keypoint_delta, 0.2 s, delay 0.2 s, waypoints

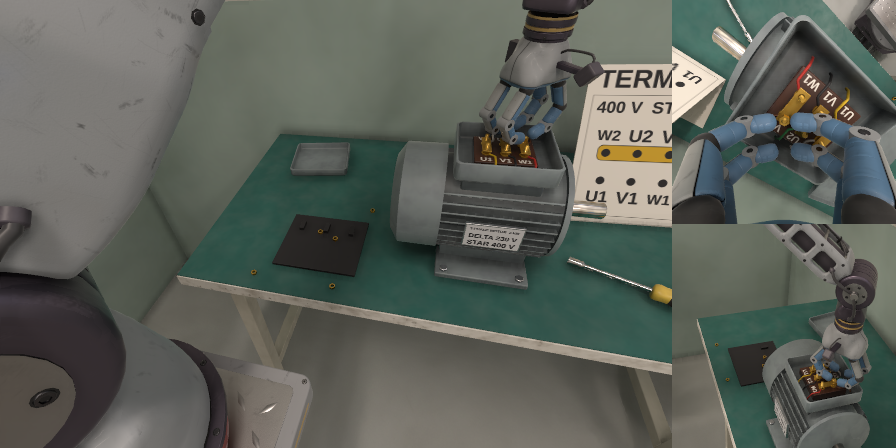R 272 308 520, 0 100 -1, -91 -1 -42, 13, tips 18 -15 131, 18 14 131, -18 15 131, -18 -14 131. Base. Camera 535, -5 68 73, 100 7 0

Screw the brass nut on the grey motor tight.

R498501501491500496510500505t500502500i500492500m500492500r500507500 B499500500
